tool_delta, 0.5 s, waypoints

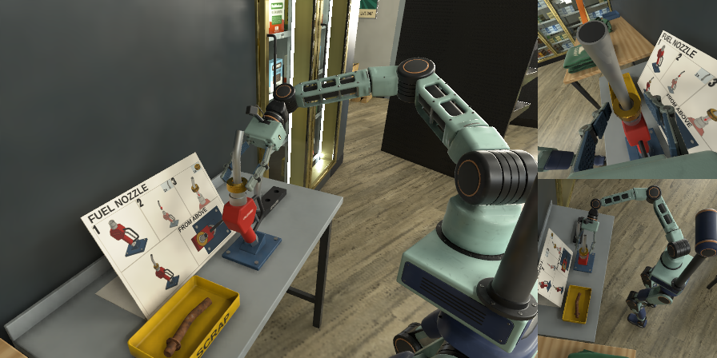R -80 436 816, -46 58 -67, -83 -1 56, 73. Camera 720, 0 47 88, 100 0 0

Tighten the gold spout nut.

R500502501522501486467
